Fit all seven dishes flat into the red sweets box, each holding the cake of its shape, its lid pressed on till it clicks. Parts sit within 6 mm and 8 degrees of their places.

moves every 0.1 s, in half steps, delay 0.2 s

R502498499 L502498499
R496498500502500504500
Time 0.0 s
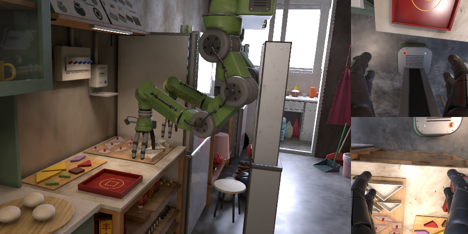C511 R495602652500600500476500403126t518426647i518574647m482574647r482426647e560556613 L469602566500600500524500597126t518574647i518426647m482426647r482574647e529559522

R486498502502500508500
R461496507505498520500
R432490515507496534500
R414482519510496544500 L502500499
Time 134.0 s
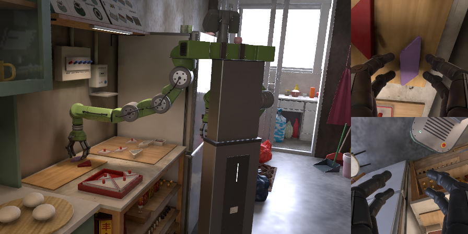C511 R557626733500600500440500420060t518462647i518537647m482537647r482462647e602590676 L368645664500600500403500524052t518534646i518467647m482466646r482534647e444577651

hold
Li500499500
Lt500498501i500503500m500502501r500497500
Lt500492501i500509500m500508501r500492500
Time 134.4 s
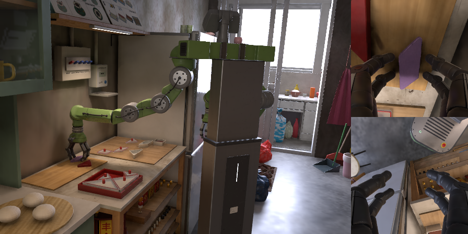C511 R557626733500600500440500420060t518462647i518537647m482537647r482462647e602590676 L368648664500600500403500524051t518534646i518467647m482466646r482534647e444577651

Lt500488500i500512500m500512500r500488500
Lt500487500i500512500m500512500r500488500
Lt500497499i500503499m500503499r500497499
Lt500495498i500510497m500507498r500493498
Lt500491496i500516494m500514495r500487495
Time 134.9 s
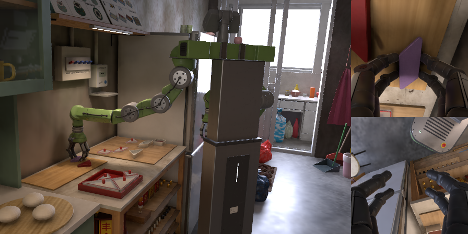C511 R557626733500600500440500420060t518462647i518537647m482537647r482462647e602590676 L368648664500600500403500524034t518525647i518475647m482474647r482524647e444577651

Lt500488496i500518494m500516495r500484495
L502496499
L502486499m500514496
L504474500
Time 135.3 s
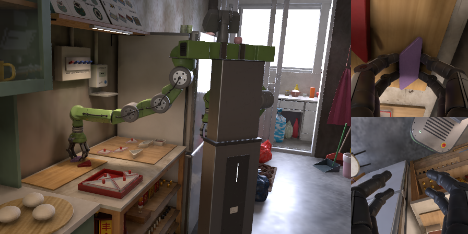C511 R557626733500600500440500420060t518462647i518537647m482537647r482462647e602590676 L368648664500600500403500524032t518524646i518476646m482475646r482524646e444577651

L512458507
L525448519
L548452541500502500500
L571468561
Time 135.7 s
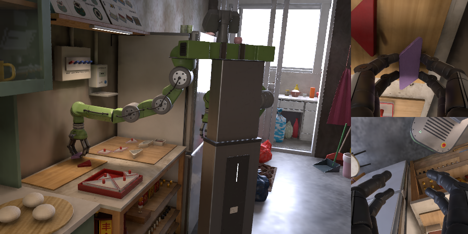C511 R557626733500600500440500420060t518462647i518537647m482537647r482462647e602590676 L369641665499600500403499524032t518524646i518476646m482475646r482523646e445577651

L584484575499502498500
L589494580499504498500
L591500581
L590500579501502497500
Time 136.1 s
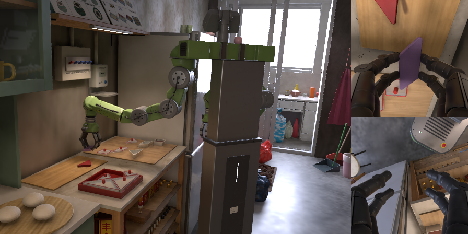C511 R557626733500600500440500420060t518462647i518537647m482537647r482462647e602590676 L382636676498600500403499525032t518524646i518476646m482475646r482523646e457582655

L590498579501502497500
L591498581501504497500
L591500581
L591500581499502498500
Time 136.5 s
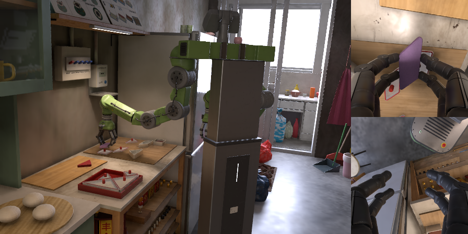C511 R557626733500600500440500420060t518462647i518537647m482537647r482462647e602590676 L404635696499600500404499527032t518524646i518476646m482475646r482523646e470587659

L591498581499504498500
L590500579
L590500579502502499500
L590500579502502499500
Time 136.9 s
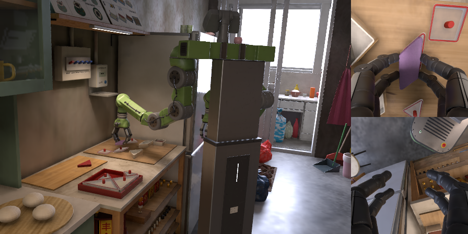C511 R557626733500600500440500420060t518462647i518537647m482537647r482462647e602590676 L421636711499600499404499529032t518524646i518476646m482475646r482523646e479590664

L590498579501504497500
L588498578
L584498575502502499500
L577498570502502499500
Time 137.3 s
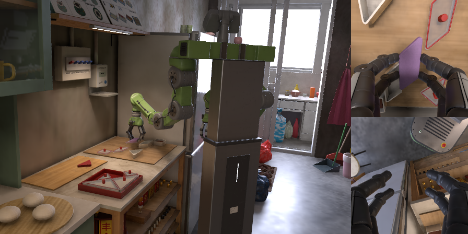C511 R557626733500600500440500420060t518462647i518537647m482537647r482462647e602590676 L443636731499600499405500532032t518524646i518476646m482475646r482523646e486591669

L556498549502502499500
L533498527502502499500
L513498509
hold
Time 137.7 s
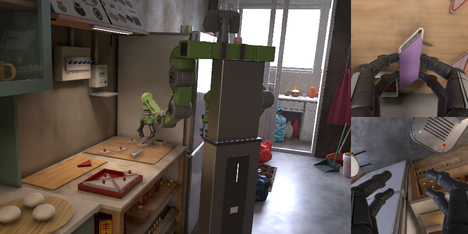C511 R557626734500600500440500420060t518462647i518537647m482537647r482462647e602590676 L456636743499600499405499533032t518524646i518476646m482475646r482523646e490590676

hold
hold
L499502498
L497506495
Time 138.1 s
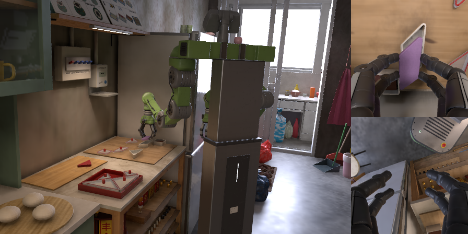C511 R557626733500600500440500420060t518462647i518537647m482537647r482462647e602590676 L458636745500600500406500533032t518524646i518476646m482475646r482523646e490590677

L494510492502498499500
L491516491
L491518491500498500500
L495516494
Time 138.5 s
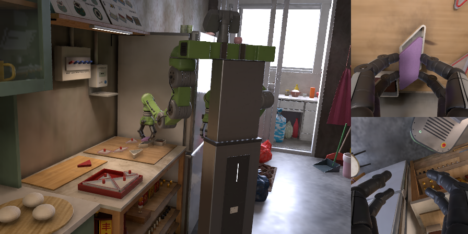C511 R557626733500600500440500420060t518462647i518537647m482537647r482462647e602590676 L457638744500600500405500532032t518524646i518476646m482475646r482523646e490591676

L498512496
L499506498
hold
L502500499
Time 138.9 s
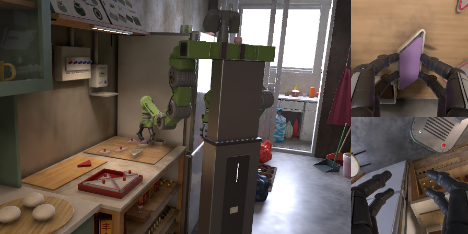C511 R557626733500600500440500420060t518462647i518537647m482537647r482462647e602590676 L456641743500600500405500532032t518524646i518476646m482475646r482523646e490593675

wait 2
Lt500492497i500512496m500510497r500489496
L501498497t500497499i500504499m500504499r500496499
Lt500501500i500499500m500499500r500501500
Lt500501500i500499500m500499500r500501500
Lt500502500i500498500m500498500r500502500
L499496498t500502500i500498500m500498500r500502500
L491486491500498500500t500505500i500494500m500494500r500506500
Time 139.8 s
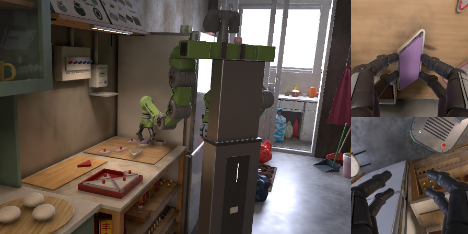C511 R557626733500600500440500420060t518462647i518537647m482537647r482462647e602590676 L456641743500600500405500532035t518526646i518474646m482474646r482525646e490593675

L478474482500494500500t500506500r500506500
L449470462500490500500
L422472444500486500500i500498500
L407482434500482500500
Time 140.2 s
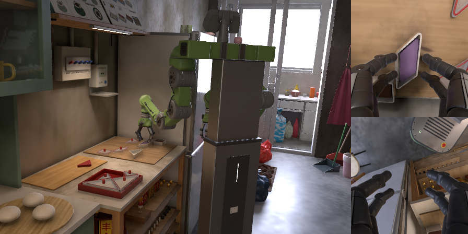C511 R557626733500600500440500420060t518462647i518537647m482537647r482462647e602590676 L454639742500600500405500531042t518529646i518471646m482470646r482529646e489592674

L403492431500480500500r500501500
L406498432498480501500
L415500438498482501500
L439498456498488501500
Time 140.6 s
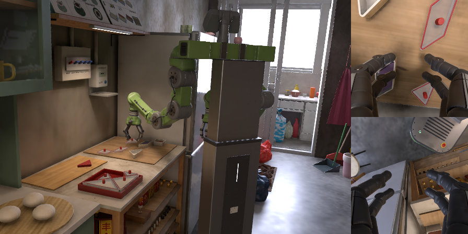C511 R557626733500600500440500420060t518462647i518537647m482537647r482462647e602590676 L434635728501600501402500518048t518533646i518468646m482468646r482532646e482590670

L466498474499494503500
L486498489
hold
L504498498500500500500
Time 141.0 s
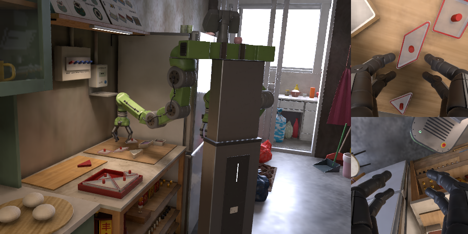C511 R557626733500600500440500420060t518462647i518537647m482537647r482462647e602590676 L420635718500600500400500508048t518533646i518468646m482468646r482533646e476589668

hold
Lt500498500i500502500m500502500r500498500
L502504499t500495500i500504500m500504500r500495500
L503510501i500504500m500504500
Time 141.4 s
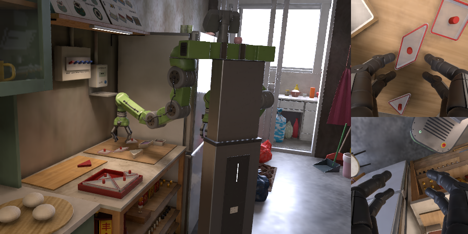C511 R557626733500600500440500420060t518462647i518537647m482537647r482462647e602590676 L420635718500600500400500508048t518533646i518468646m482468646r482533646e476589668

L503520501t500495500i500504500m500504500r500495500
L502530499t500495500i500504500m500504500r500496500
L502532499i500504500m500504500r500496500
L502532499t500496500i500504500m500504500r500496500
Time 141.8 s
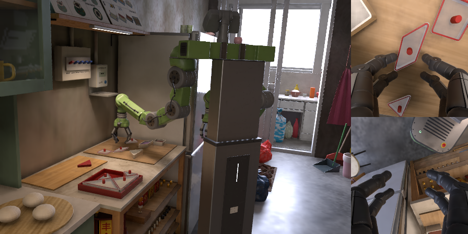C511 R557626733500600500440500420060t518462647i518537647m482537647r482462647e602590676 L420636718500600500400500508041t518528646i518471646m482471646r482528646e476590668

L502524499t500496500i500504500m500504500r500496500
L502514499t500496500i500504500m500504500r500496500
Lt500496500i500504500m500504500r500496500
Lt500496500i500504500m500504500r500496500
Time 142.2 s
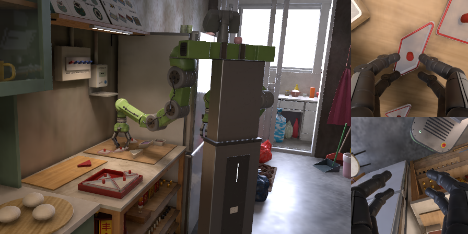C511 R557626733500600500440500420060t518462647i518537647m482537647r482462647e602590676 L420644718500600500400500508029t518522646i518477646m482476646r482523646e477593667

Lt500496500i500504500m500504500r500496500
Lt500496500i500504500m500504500r500496500
L501500497t500496500i500504500m500504500r500496500
Lt500496500i500504500m500504500r500496500
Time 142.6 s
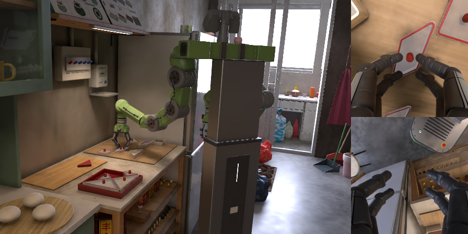C511 R557626733500600500440500420060t518462647i518537647m482537647r482462647e602590676 L420645718500600500400500508021t518518646i518481646m482480646r482519646e477593667

Lt500496500i500504500m500504500r500496500
Lt500496500i500504500m500504500r500496500
Lt500501500i500499500m500504500r500496500
Lt500501500i500499500m500504500r500496500
